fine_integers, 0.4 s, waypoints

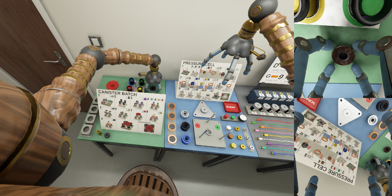R 751 -215 1235, 0 0 -100, 0 100 0, 195, tips 0 -110 179, 109 0 179, 0 109 179, -109 0 179. L 787 189 873, 0 0 -100, 52 85 0, 63, tips 0 41 179, 41 0 179, 0 -41 179, -41 0 179. Base. Camera 109 22 1720, 54 18 -82, 31 -95 0
75088,-21499,123539,5,-31395,13,19540,0,-10963,17891,10937,-5,17899,0,10944,17897,-10939,-4,17898,78703,18879,87340,-8512,-30207,-51,6288,0,4125,17891,4102,4,17906,-32,-4123,17906,-4142,-8,17903,0,0,0

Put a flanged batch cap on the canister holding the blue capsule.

75094,-21475,123545,6,-31405,8,19540,0,-10955,17894,10935,-12,17901,0,10935,17901,-10935,-12,17901,78619,18844,86838,-8537,-30172,-10,5880,0,3825,17891,3799,3,17903,-25,-3801,17889,-3820,4,17887,-21,52,-6
